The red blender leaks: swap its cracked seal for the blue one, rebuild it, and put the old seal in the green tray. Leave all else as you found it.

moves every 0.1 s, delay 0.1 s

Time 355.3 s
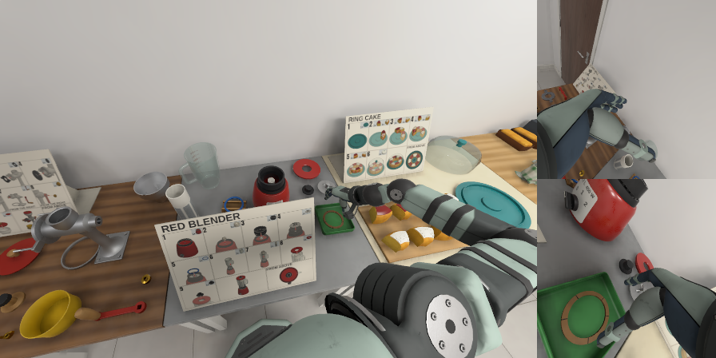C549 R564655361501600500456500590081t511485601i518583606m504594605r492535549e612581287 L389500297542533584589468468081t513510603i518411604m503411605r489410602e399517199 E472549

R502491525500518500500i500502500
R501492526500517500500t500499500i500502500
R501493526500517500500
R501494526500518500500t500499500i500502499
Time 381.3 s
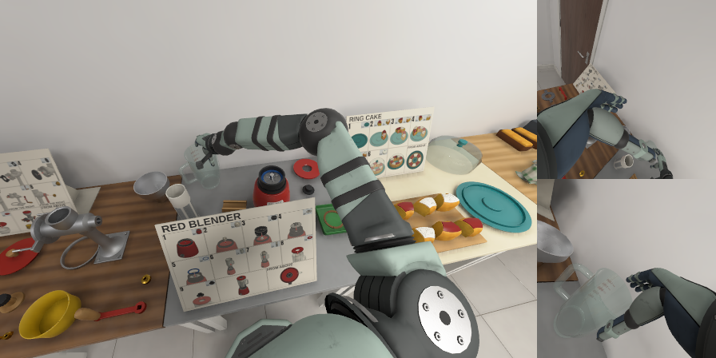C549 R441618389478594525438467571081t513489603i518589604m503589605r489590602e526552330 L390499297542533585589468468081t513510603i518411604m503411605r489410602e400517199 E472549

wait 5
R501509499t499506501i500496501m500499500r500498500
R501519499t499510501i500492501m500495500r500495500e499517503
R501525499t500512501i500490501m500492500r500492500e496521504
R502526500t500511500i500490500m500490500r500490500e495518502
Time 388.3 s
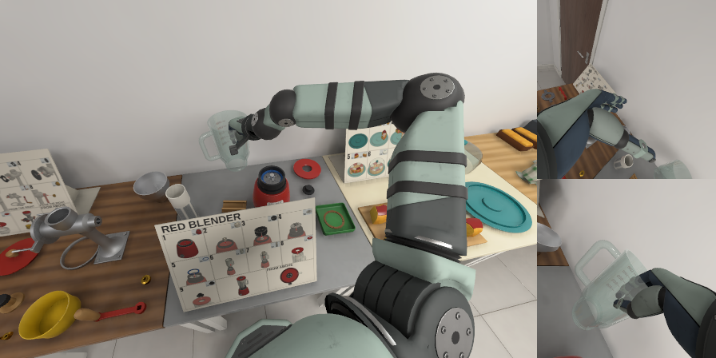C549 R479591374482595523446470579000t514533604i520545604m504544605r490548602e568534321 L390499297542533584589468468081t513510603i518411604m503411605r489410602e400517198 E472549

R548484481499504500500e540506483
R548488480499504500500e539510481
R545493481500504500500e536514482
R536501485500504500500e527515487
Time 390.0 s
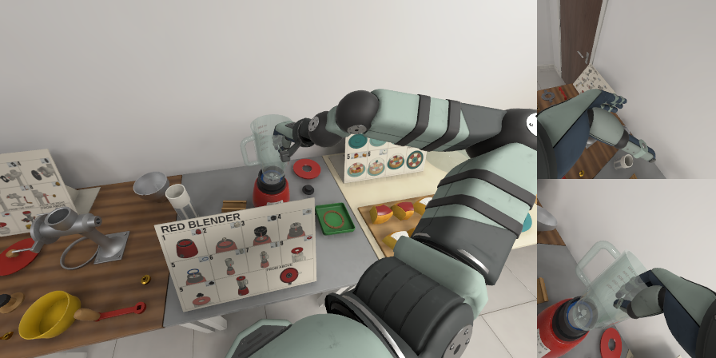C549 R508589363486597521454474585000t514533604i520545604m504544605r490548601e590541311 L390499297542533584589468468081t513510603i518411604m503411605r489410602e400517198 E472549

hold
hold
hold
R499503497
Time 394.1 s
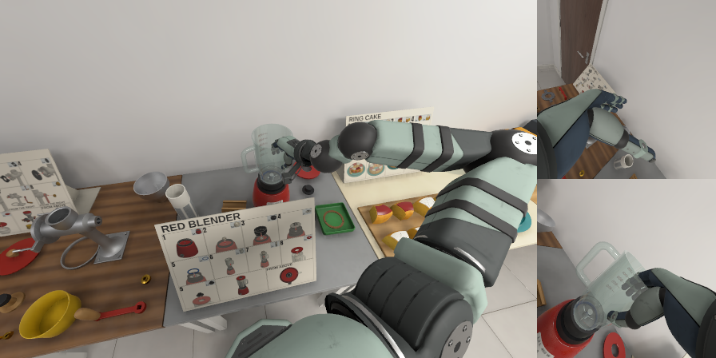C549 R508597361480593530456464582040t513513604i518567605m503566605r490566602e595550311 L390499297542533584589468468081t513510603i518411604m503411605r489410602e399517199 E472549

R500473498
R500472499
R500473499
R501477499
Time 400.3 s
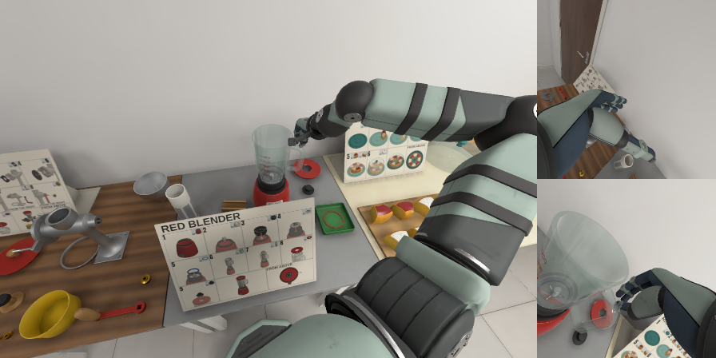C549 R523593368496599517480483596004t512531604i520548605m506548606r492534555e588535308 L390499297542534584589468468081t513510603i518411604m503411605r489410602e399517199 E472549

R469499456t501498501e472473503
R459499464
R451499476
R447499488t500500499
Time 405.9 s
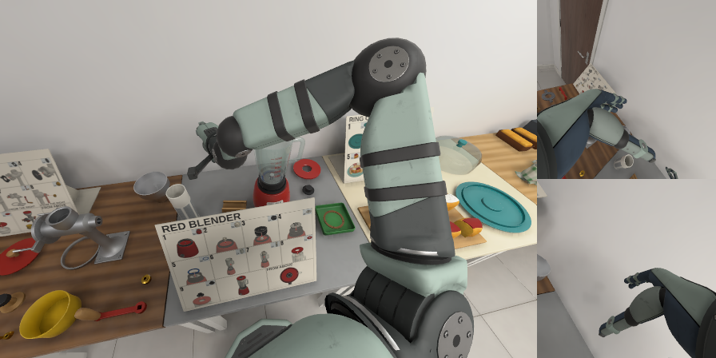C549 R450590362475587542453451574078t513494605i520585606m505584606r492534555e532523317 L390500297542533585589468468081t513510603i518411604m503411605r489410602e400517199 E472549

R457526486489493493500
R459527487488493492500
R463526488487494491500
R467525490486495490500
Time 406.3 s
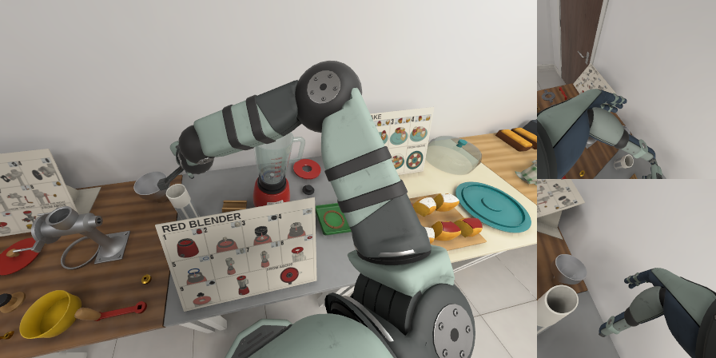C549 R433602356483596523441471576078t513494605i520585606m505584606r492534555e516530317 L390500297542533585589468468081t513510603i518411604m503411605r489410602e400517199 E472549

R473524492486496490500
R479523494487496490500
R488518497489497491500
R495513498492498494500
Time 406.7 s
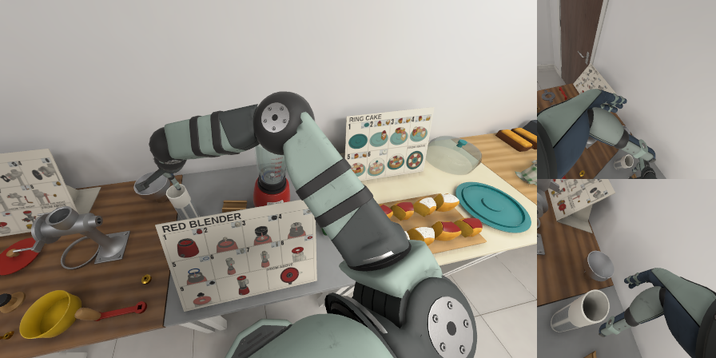C549 R423612353497600504435495575078t513494605i520585606m505584606r492534555e503539314 L390500297542533585589468468081t513510603i518411604m503411605r489410602e400517199 E472549

R499506499496499497500
hold
hold
hold
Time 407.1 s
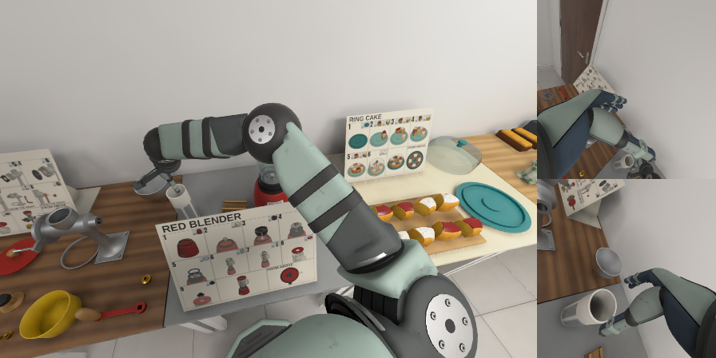C549 R422614353500600500434500575078t513494605i520585606m505584606r492534555e501541314 L390500297542533585589468468081t513510603i518411604m503411605r489410602e400517199 E472549

hold
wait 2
R503500500
hold
R503500500
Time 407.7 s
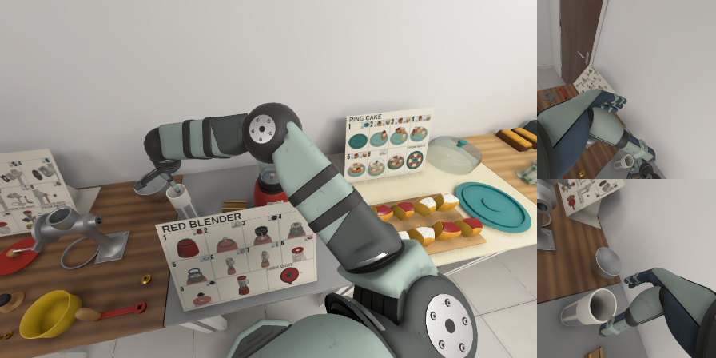C549 R423614353500600500434500575078t513494605i520585606m505584606r492534555e502541314 L390500297542533585589468468081t513510603i518411604m503411605r489410602e400517199 E472549

hold
hold
hold
R500509499
R499519498
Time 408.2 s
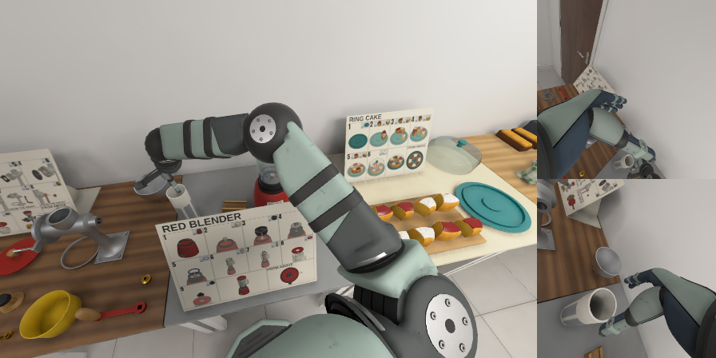C549 R423616353500600500434500575078t513494605i520585606m505584606r492534555e501541314 L390500297542533585589468468081t513510603i518411604m503411605r489410602e400517199 E472549

R499525498
R500526498499500500500
R501522499
R502515500
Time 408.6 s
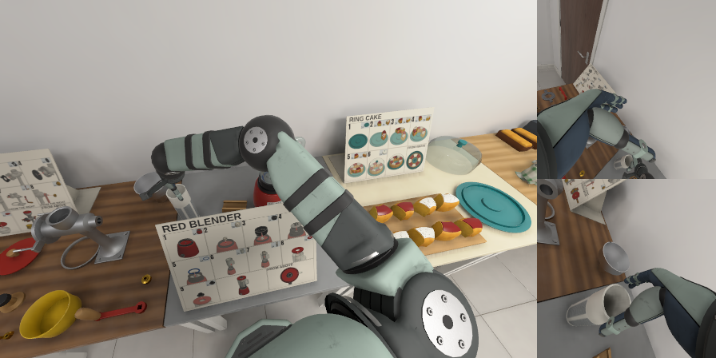C549 R422626352500600499434501575078t513494605i520585606m505584606r492534555e499548315 L390500297542533585589468468081t513510603i518411604m503411605r489410602e400517199 E472549

R502507499
hold
hold
hold
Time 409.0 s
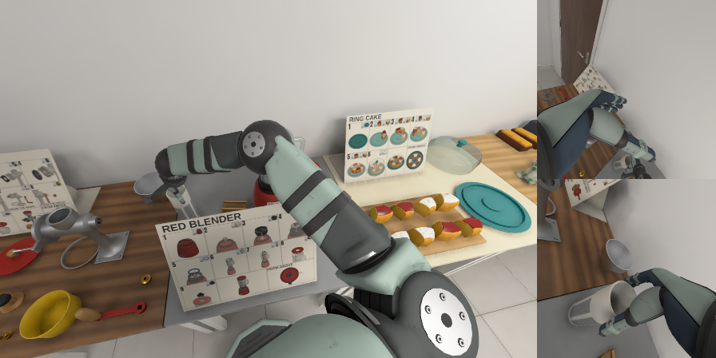C549 R422628352500600499434501575078t513494605i520585606m505584606r492534555e499549315 L390500297542533585589468468081t513510603i518411604m503411605r489410602e400517199 E472549

Rt500501500i500501500m500499500
Rt500504500i500498500m500496500
Ri500498500
Rt500504500m500496500
Rt500503500i500502499m500496500
Rt500503500m500495500
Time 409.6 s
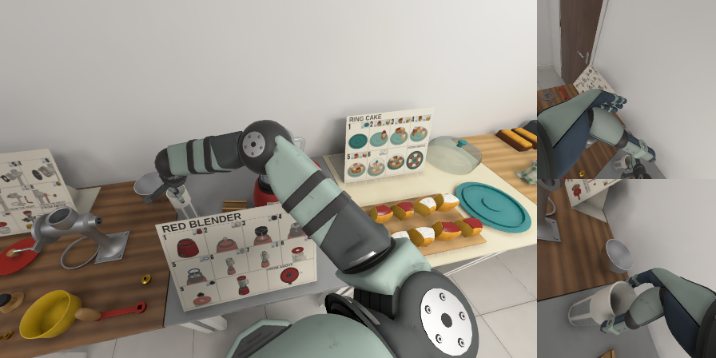C549 R422628352500600499434501575069t513499605i520580607m505581606r492534555e499549315 L390500297542533585589468468081t513510603i518411604m503411605r489410602e400517199 E472549

Rt500503500i500507498m500495500
Rt500503500m500495500
Rt500503500m500495500
Rt500503500m500495500
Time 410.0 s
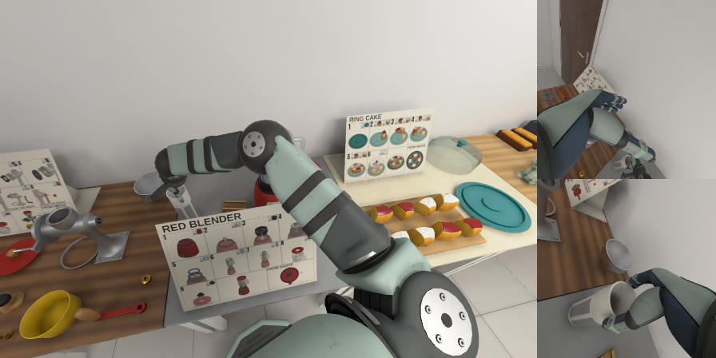C549 R422628352500600499434501575064t513502605i519583606m505575606r492534555e499549315 L390500297542533585589468468081t513510603i518411604m503411605r489410602e400517199 E472549

Rt500501500m500499500
Rt500507500i500499500m500497499r500500499
Rt500513500i500496501m500494499r500500497
Rt500514500i500496501m500493499
Ri500498501m500491499
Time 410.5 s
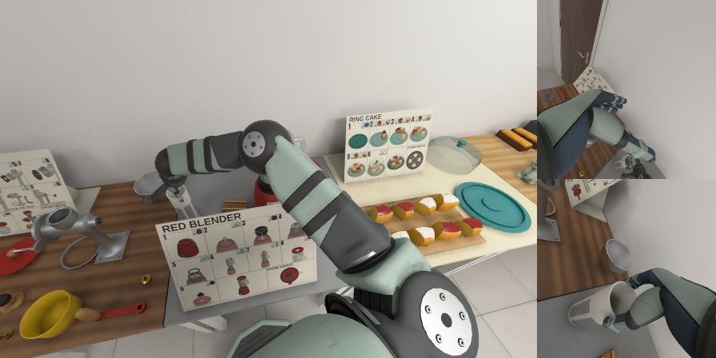C549 R422628352500600499434501575059t513505605i519580607m505574605r492534553e499549315 L390500297542533585589468468081t513510603i518411604m503411605r489410602e400517199 E472549

Rm500490499r500500498
Rr500500498
Ri500499500r500500498
hold
Rr500500498
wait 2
Rt499512499r500501498
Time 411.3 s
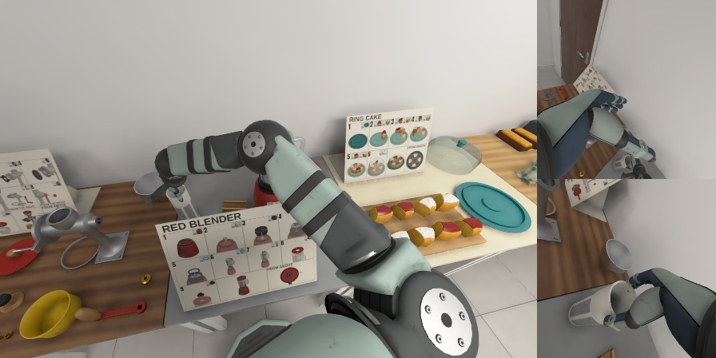C549 R422628352500600499434501575058t513506605i519578607m505574605r492534549e499549315 L390500297542533585589468468081t513510603i518411604m503411605r489410602e400517199 E472549

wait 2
R502495500
R502490500r500501499e502499501
R502482499
R502477499
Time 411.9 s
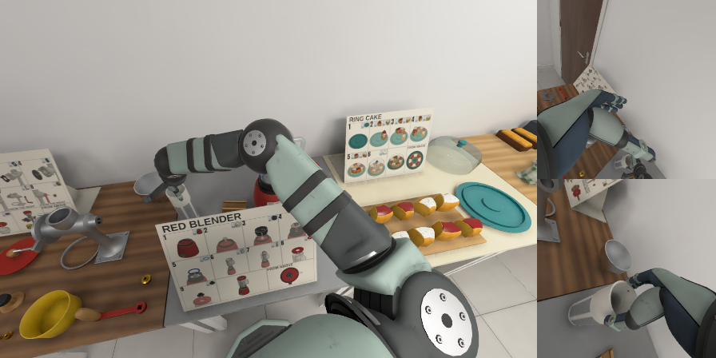C549 R422626352500600499434501575057t513506605i519578607m505574606r492535547e500547316 L390500297542533585589468468081t513510603i518411604m503411605r489410602e400517199 E472549

R501477499
R501482499
R502489499
hold
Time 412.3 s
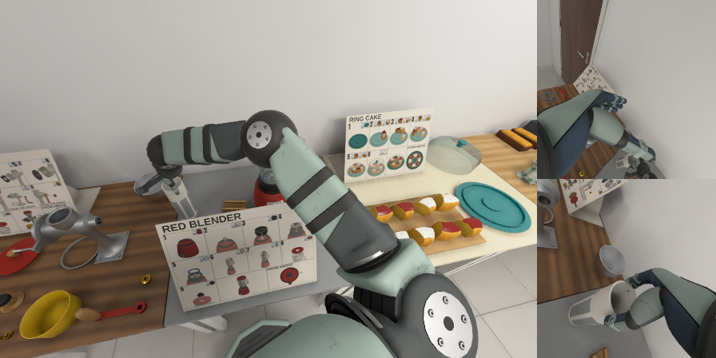C549 R422618352500600499434501575057t513506605i519578607m505574606r492536546e501543315 L390500297542533585589468468081t513510603i518411604m503411605r489410602e400517199 E472549

hold
hold
hold
hold
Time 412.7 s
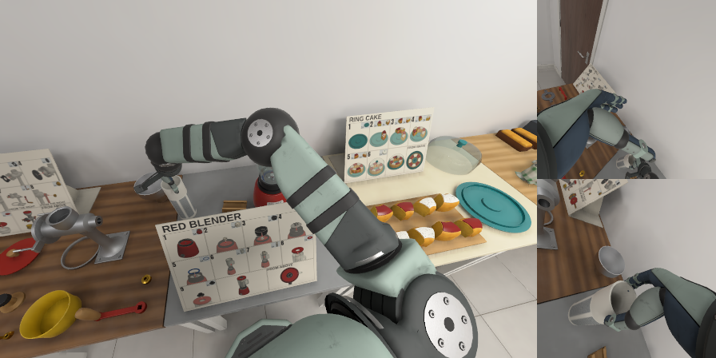C549 R422617352500600499434501575057t513506605i519578607m505574606r492536546e501543314 L390500297542533585589468468081t513510603i518411604m503411605r489410602e400517199 E472549

R498486499
R495472498
R497458499
R502450500500501500500
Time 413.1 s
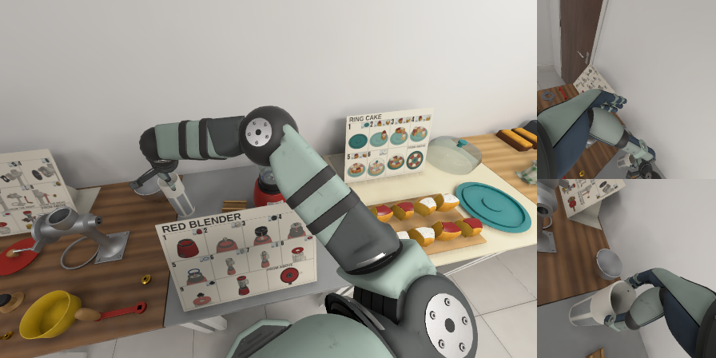C549 R420610352500600499434501575057t513506605i519578607m505574606r492536546e500539311 L390500297542533584589468468081t513510603i518411604m503411605r489410602e400517199 E472549

R510446502
R518448505500502500500
R525451507
R529453508500502500500
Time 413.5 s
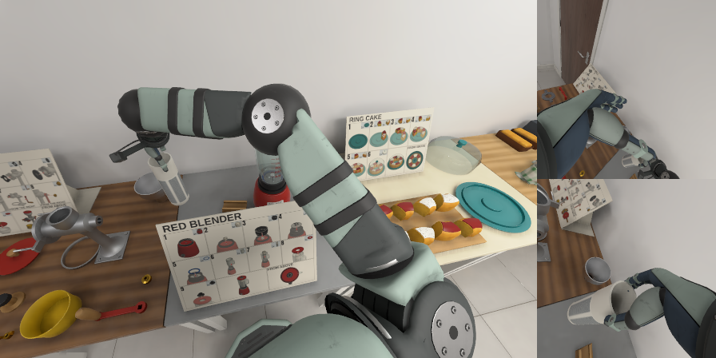C549 R425588354500600499435501576057t513506605i519578607m505574606r492536546e506528308 L390500297542533585589468468081t513510603i518411604m503411605r489410602e400517199 E472549

R533455509
R535457509500502500500e525484500
R537460509e526485500
R539462510500501500500e525485497
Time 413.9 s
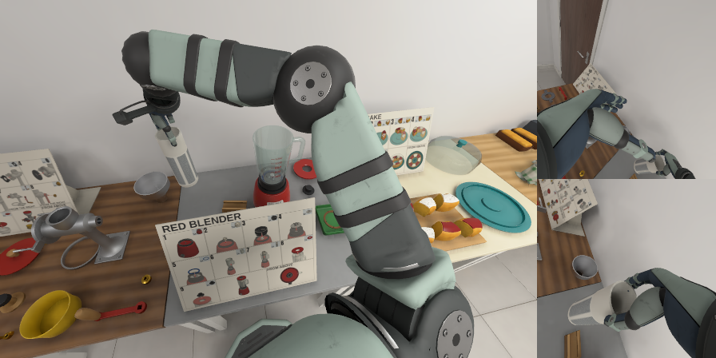C549 R438569358500600499437500578057t513506605i519578607m505574606r492536546e517519307 L390500297542533585589468468081t513510603i518411604m503411605r489410602e400517199 E472549

R541463511500502500500
R542465511500502500500
R544467511500502500500
R545469511
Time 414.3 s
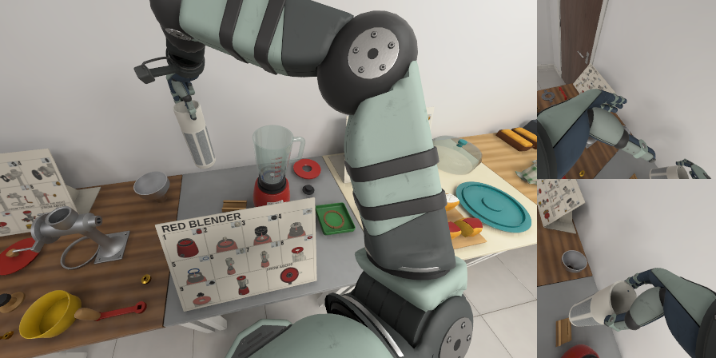C549 R455554363499600499439500579057t513506605i519578607m505574606r492536546e528512305 L390499297542533585589468468081t513510603i518411604m503411605r489410602e400517199 E472549

R546471512500502500500
R547473512
R549476512500502500500
R550479512
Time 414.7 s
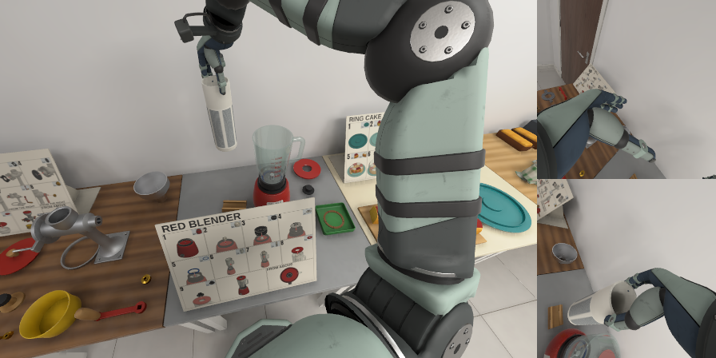C549 R471543368499600499441500581057t513506605i519578607m505574606r492536546e536509303 L390499297542533585589468468081t513510603i518411604m503411605r489410602e400517199 E472549

R551483512500502500500
R551490512
R546505510501502500500
R538521508
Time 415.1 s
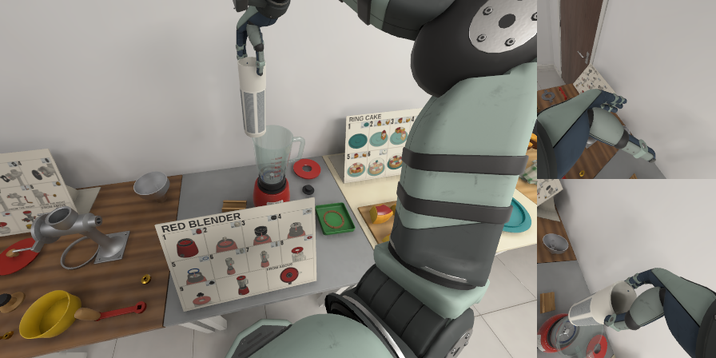C549 R495536374499600499443500582057t513506605i519578607m505574606r492536546e550508302 L390499297542533585589468468081t513510603i518411604m503411605r489410602e400517199 E472549

R522536505e535516514
R508545502
R501550500
R499550498
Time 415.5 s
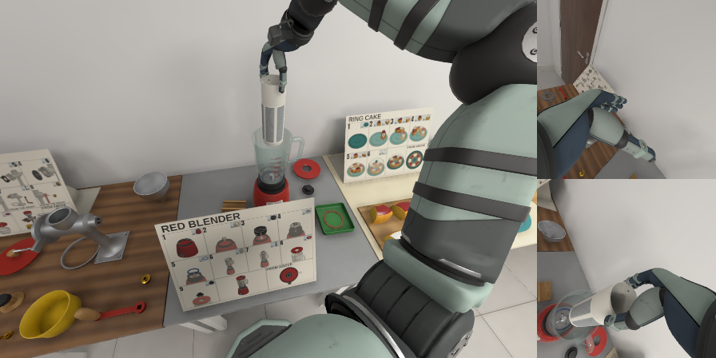C549 R502550376499600500444500583057t513506605i519578607m505574606r492536546e561514306 L390499297542533584589468468081t513510603i518411604m503411605r489410602e399517199 E472549

R499549498
R501547498
R501540499
R501531499
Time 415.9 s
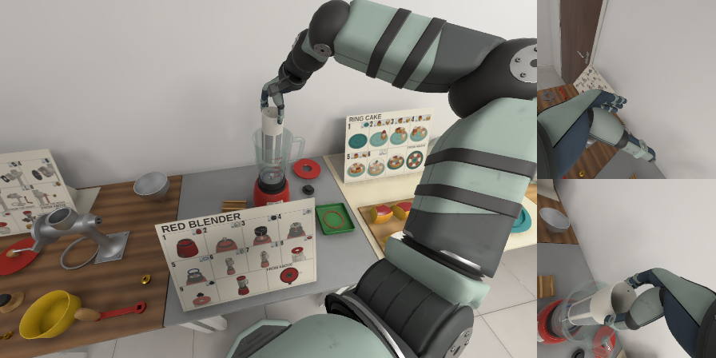C549 R502574375499600500444500583057t513506605i519578607m505574606r492536546e570523312 L390499297542533584589468468081t513510603i518411604m503411605r489410602e400517199 E472549

R501526499
R500523499500500501500
R500523499
R501522499
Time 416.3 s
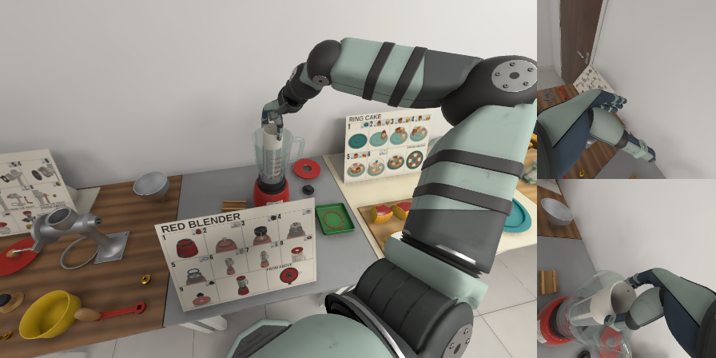C549 R502585376498600500444499583057t513506605i519578607m505574606r492536546e572527315 L390499297542533584589468468081t513510603i518411604m503411605r489410602e400517199 E472549

R501519499
R500513499
R501507498
hold
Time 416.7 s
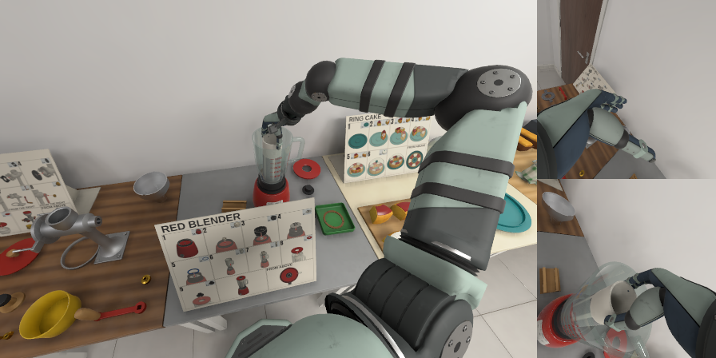C549 R502592376498600500444499583057t513506605i519578607m505574606r492536546e572529316 L390499297542533584589468468081t513510603i518411604m503411605r489410602e399517199 E472549

R501502499
hold
Rt500509500i500499500m500491499
Rt500503500m500497500
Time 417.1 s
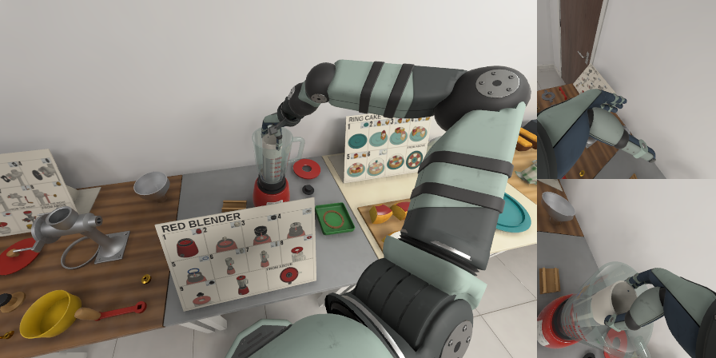C549 R502592376498600500444499583057t513506605i519578607m505575606r492536546e572529316 L390500297542533585589468468081t513510603i518411604m503411605r489410602e400517199 E472549

Rt500499500i500501500m500501500
hold
Rt500499500i500502500m500501500
Rt500499500i500501500m500501500
